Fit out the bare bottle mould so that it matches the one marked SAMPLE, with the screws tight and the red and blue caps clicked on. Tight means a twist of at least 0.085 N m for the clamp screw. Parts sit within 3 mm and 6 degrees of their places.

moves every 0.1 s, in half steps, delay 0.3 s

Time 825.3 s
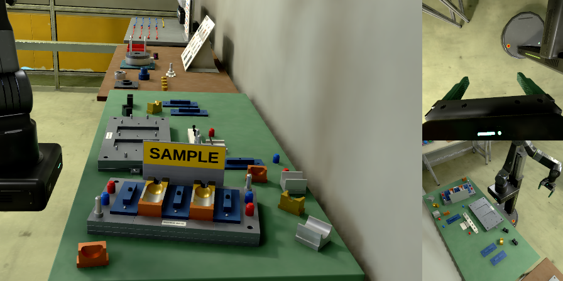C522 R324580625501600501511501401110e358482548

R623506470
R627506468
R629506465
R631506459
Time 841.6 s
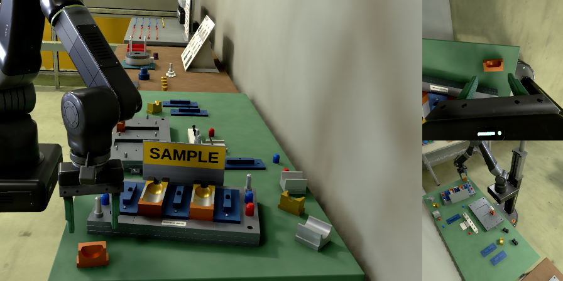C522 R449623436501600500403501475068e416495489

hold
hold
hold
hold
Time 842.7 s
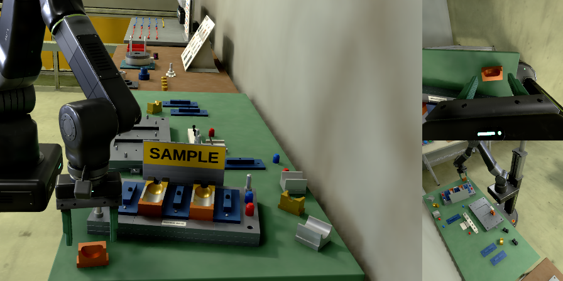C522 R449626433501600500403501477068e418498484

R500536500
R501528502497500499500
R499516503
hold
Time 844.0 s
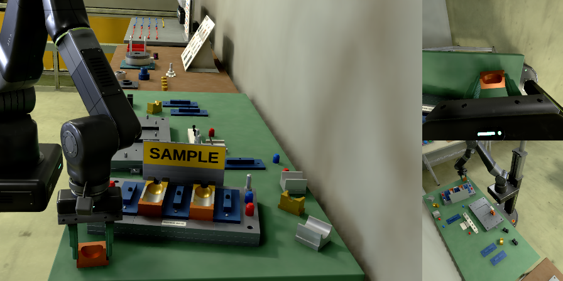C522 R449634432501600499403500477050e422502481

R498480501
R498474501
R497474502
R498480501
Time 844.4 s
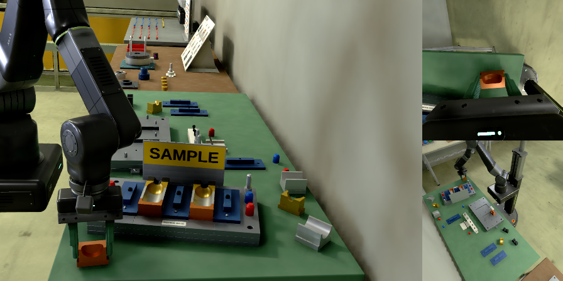C522 R449633432501600499403501477050e421501481

hold
hold
hold
R498474505500498500500
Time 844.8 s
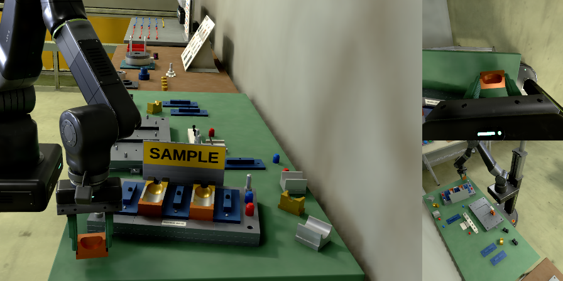C522 R449629432501600499403501477050e419499483

R500452512500496500500
R498434538500488500500
R495432569500478500500
R493434598500470500500
R492444617502464499500
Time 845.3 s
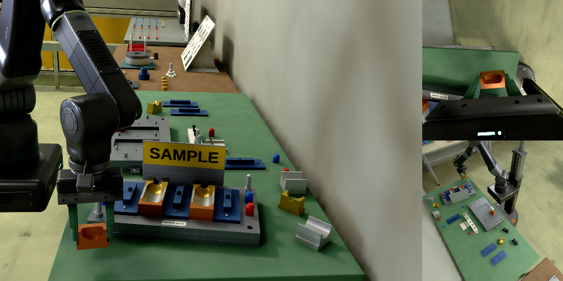C522 R449623434501600499403501475050e417497486

R490460625502462499500
R488474626500460500500
R485484630500458500500
R487488633502458499500
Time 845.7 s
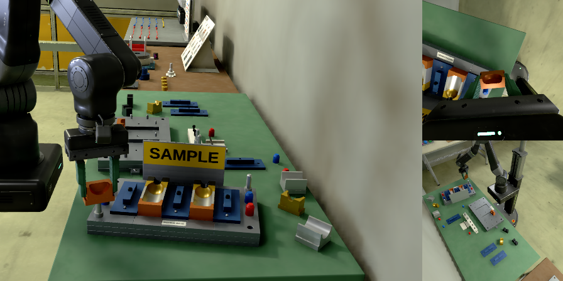C522 R448610455501600499412501453050e407487503

R488492635503458501500
R491494636501458502500
R489498637502458499500
R486504636502458499500
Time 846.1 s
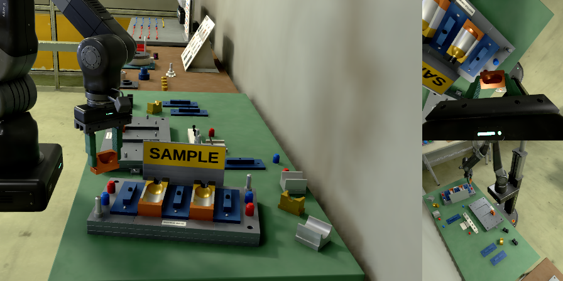C522 R445607483501600500430501429050e395481518

R485510634503458501500
R488514635503458501500
R491518631502458499500
R489522628502460499500
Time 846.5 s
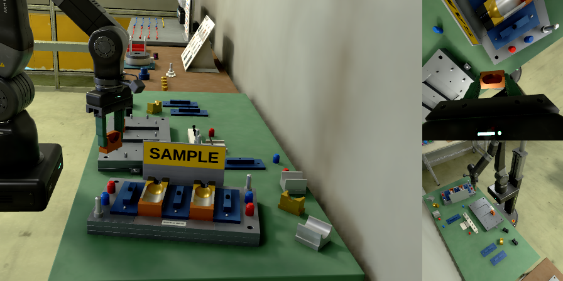C522 R442608511501600499455500411050e385479527

R489532623503460501500
R490540618503462501500
R493542602503468501500
R495540585501474502500
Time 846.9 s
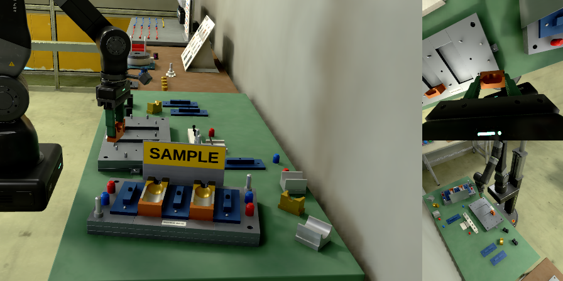C522 R440612539502600500484500401050e385479531

R496532559501482502500
R498524538502488499500
R498512517
hold
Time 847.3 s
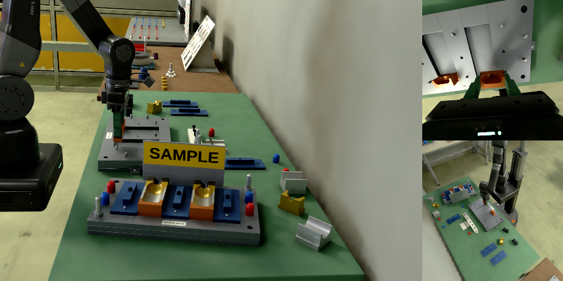C522 R438622560500600500508500400050e396483546

hold
hold
hold
hold
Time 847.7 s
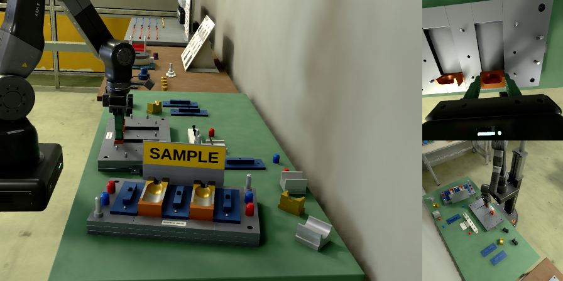C522 R438624562501600501510501401050e397484548

R501500497
hold
R501498497
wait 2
R499502498
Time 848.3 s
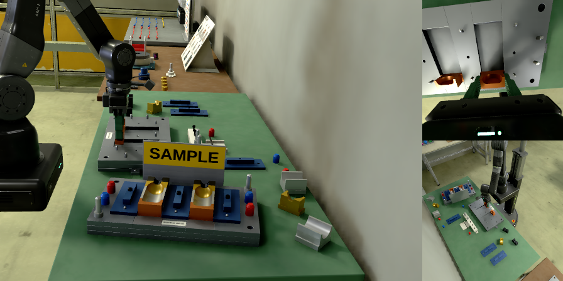C522 R438624562501600501510501400050e398484548

R497506499499498503500
R497508499
R499508498500500500500
R496510497
R495510498
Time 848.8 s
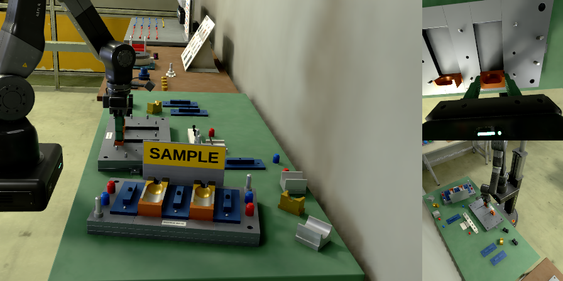C522 R438625562500600501511501401050e399484550

R495508498
R495504498
hold
hold
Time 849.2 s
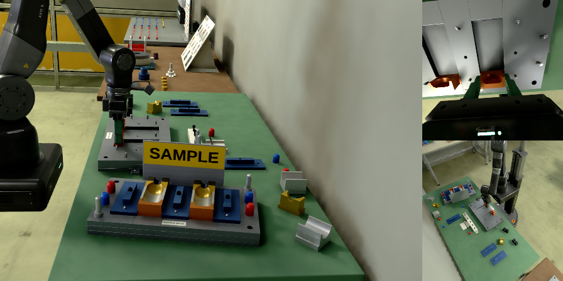C522 R438628562500600501510501401050e401485551

R497502499500500500514
R497502499500500500512
hold
hold
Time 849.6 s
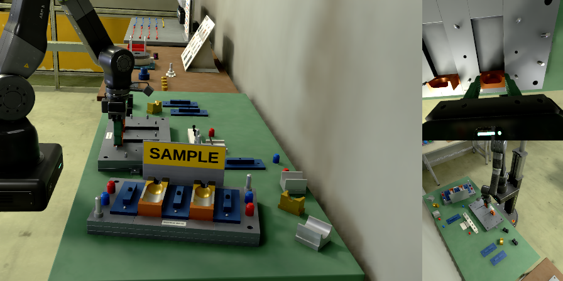C522 R437628562501600501510501401050e401485552

R499500498
hold
R499496498500500500506
R500478500
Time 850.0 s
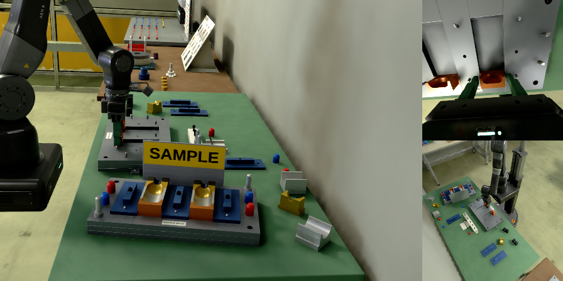C522 R437629562501600501510500401062e401486552

R503458498
R520442491
R543438483
R577454473
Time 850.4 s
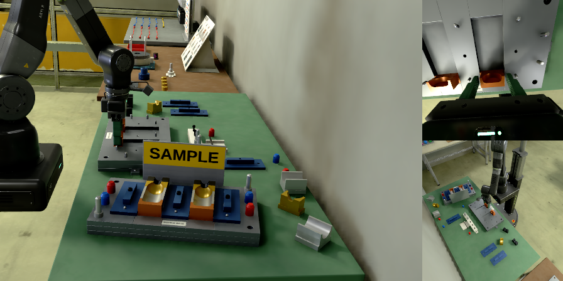C522 R437627562500600500510500401062e400485550

R605476462501502497500
R622490455500502496500
R627496452500502496500
R625504453500502496500
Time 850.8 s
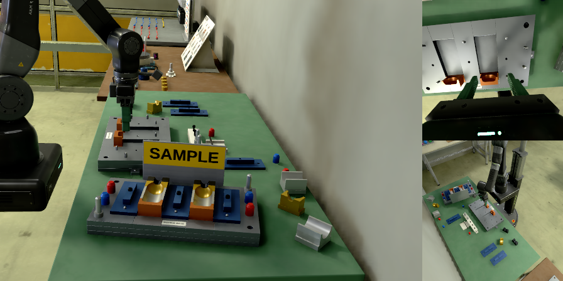C522 R446615558501600501510501401068e395482542

R622510457500500496500
R621512458499500494500
R622512455
R620510456500502496500
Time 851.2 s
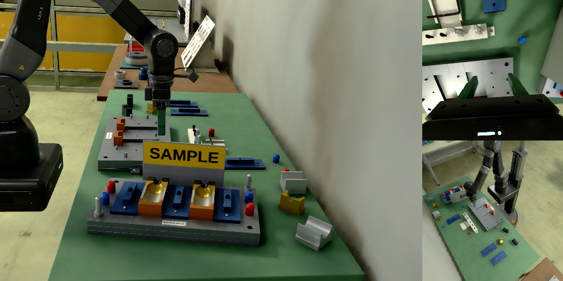C522 R476614548503600502509501400068e415488542

R618512457500502496500
R619514459499502494500
R622518460
R623520459500500496500
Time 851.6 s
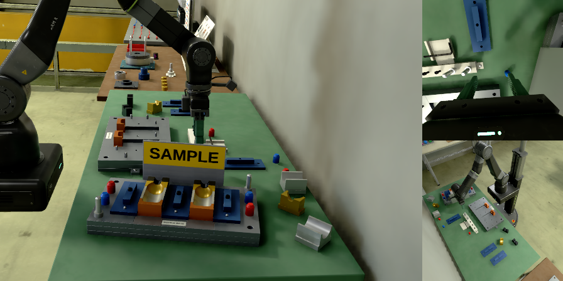C522 R499616540505600502508501400068e428495540

R622520457502500495500
R620518456502502495500
R614516457500502496500
R599516463500502496500
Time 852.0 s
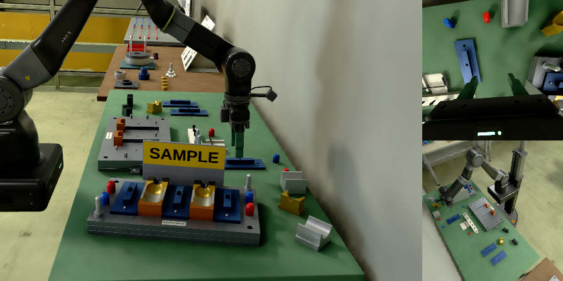C522 R525620531508600501508501400068e446508537

R582514470500500496500
R559512479500500496500
R539510487
R520504495
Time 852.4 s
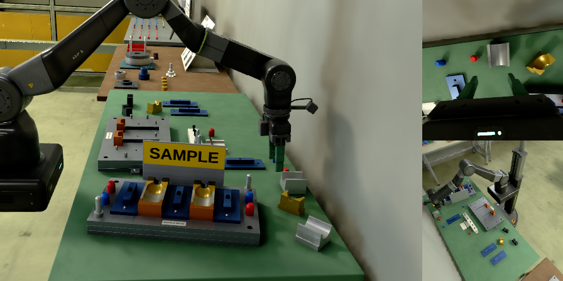C522 R550624522510599502507501400068e461525533

hold
hold
hold
hold
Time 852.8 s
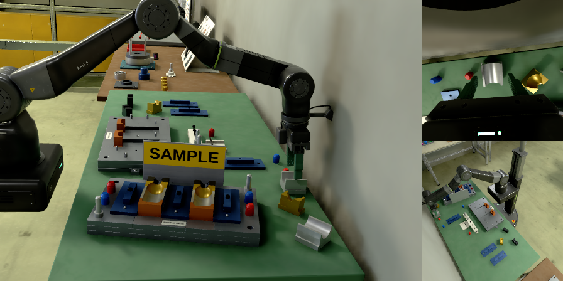C522 R559626519512599502507501400068e467534531

hold
R497498502
hold
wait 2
R498516501
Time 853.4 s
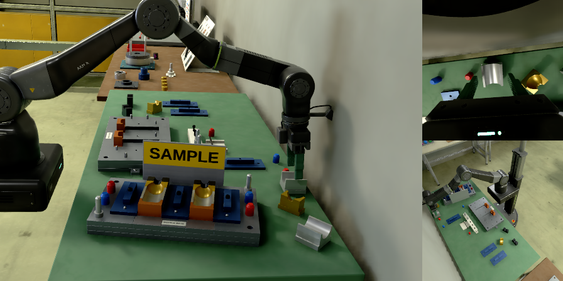C522 R559626519512599502507501400068e467534531

R499532503499500498500
R499536503
R498526501
R498514501
hold
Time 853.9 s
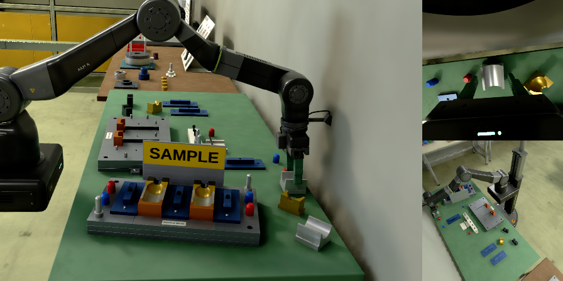C522 R559631520512599502507501400068e468535532

hold
R497498499500500500460
R497498499500500500460
R497498499500500500460
R498498501500500500460
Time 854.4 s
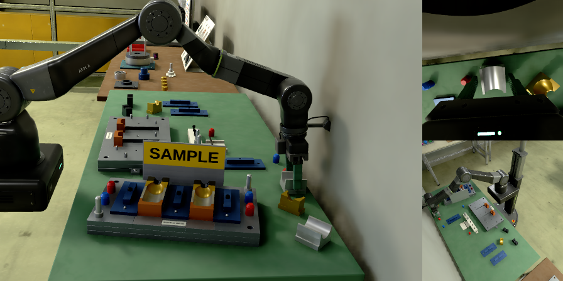C522 R559633520513599501507501400068e469537532

R498498501500500500490
R498498501500500500490
R498498501500500500490
R498490501
R498480501
R498472501
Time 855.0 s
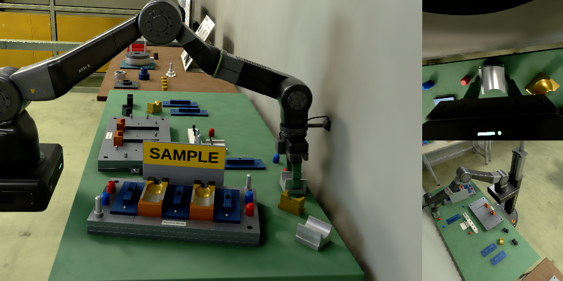C522 R559633520512599502507501400049e469537532

R497472499
R500480500
hold
hold
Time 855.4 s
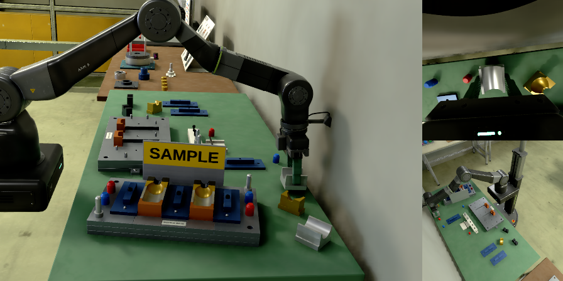C522 R559630520512599502507501400049e468536532

hold
R482482508
R467468519
R444460536
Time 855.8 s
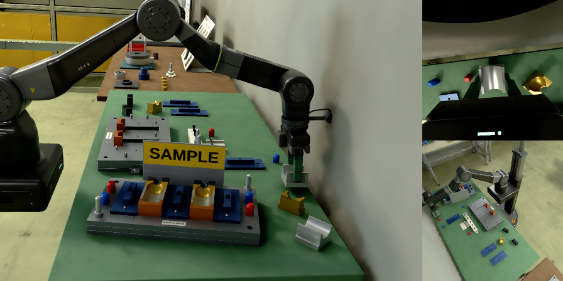C522 R560629520512599502507501400049e468535532

R426462548
R409462558500498500500
R398464564
R393470567
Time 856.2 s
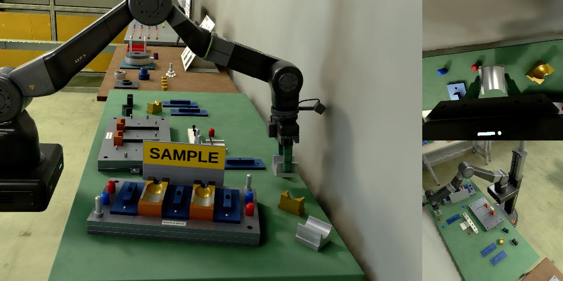C522 R551623525513599502507501400049e463526534

R392474565
R391478563
R389480564
R390482566501498502500
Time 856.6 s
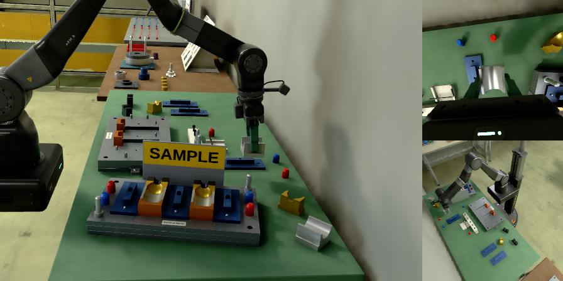C522 R530616539513599502507501400049e447509540

R391484568
R392486569
R391488568
R392492565500498500500
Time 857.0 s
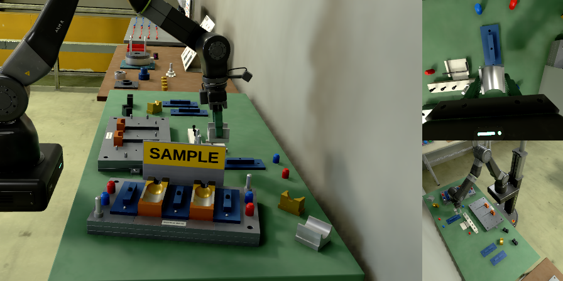C522 R506613552513599502508501400049e430497545

R393494562
R391496563
R389500564
R390504566501498502500
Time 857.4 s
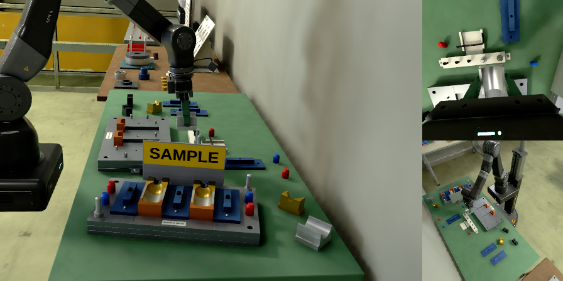C522 R483611567513599502509500400049e414489549

R395508563
R409514555
R427516545
R448516534
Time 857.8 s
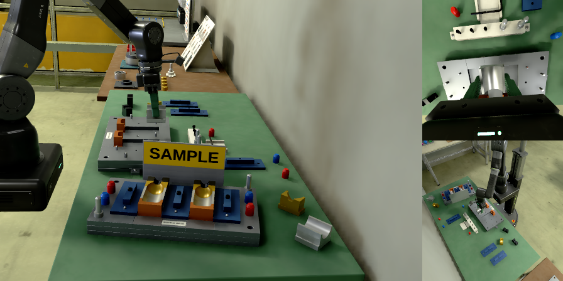C522 R460612580513599502510500400049e400485551

R466514521
R485508511
R495502503
hold
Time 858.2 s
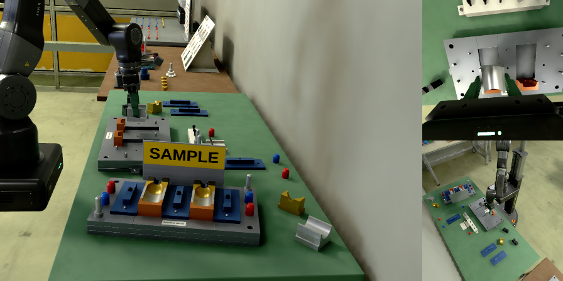C522 R445615589513599502510500401049e394484554

hold
hold
hold
R501498497
R503498496
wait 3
